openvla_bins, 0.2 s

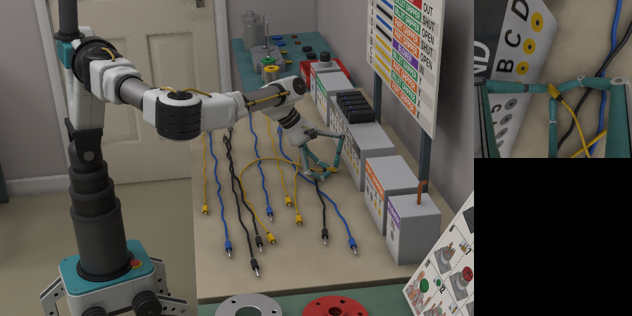R 277 49 1846, 63 72 31, -78 53 34, 23, tips 0 -18 168, 16 8 168, -15 9 167. Base. Camera 877, -6 -89 -45

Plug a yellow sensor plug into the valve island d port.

128 128 128 128 128 128 26 128 130 127 125 125 126 131 125 126 128 128 128
